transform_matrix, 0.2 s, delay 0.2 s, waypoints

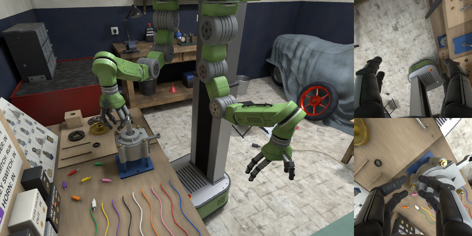R 514 99 179, 0 0 -100, -67 74 0, 22, tips 19 -19 146, 18 19 147, -18 19 147, -18 -19 147. L 114 573 70, 0 0 -100, 85 -53 0, 126, tips 18 74 147, 18 -74 147, -18 -74 147, -18 74 147. Base. Camera 693 832 645, -47 -71 -52, -83 55 -1
right matrix: -0.744 -0.668 -0.001 0.514 -0.668 0.744 -0.001 0.099 0.001 0.000 -1.000 0.179; gripper: 0.022; thumb: 0.019 -0.019 0.146; index: 0.018 0.019 0.147; middle: -0.018 0.019 0.147; ring: -0.018 -0.019 0.147
left matrix: 0.525 0.851 0.002 0.114 0.851 -0.525 0.003 0.573 0.004 0.000 -1.000 0.070; gripper: 0.126; thumb: 0.018 0.074 0.147; index: 0.018 -0.074 0.147; middle: -0.018 -0.074 0.147; ring: -0.018 0.074 0.147
base: 0.000 0.000 0.000

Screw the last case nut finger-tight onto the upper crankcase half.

right matrix: -0.743 -0.669 -0.008 0.514 -0.669 0.743 -0.001 0.099 0.006 0.004 -1.000 0.179; gripper: 0.121; thumb: 0.019 -0.071 0.147; index: 0.018 0.073 0.147; middle: -0.018 0.073 0.147; ring: -0.018 -0.073 0.147
left matrix: 0.528 0.849 0.001 0.114 0.849 -0.528 -0.003 0.573 -0.002 0.003 -1.000 0.070
base: 0.000 0.000 0.001
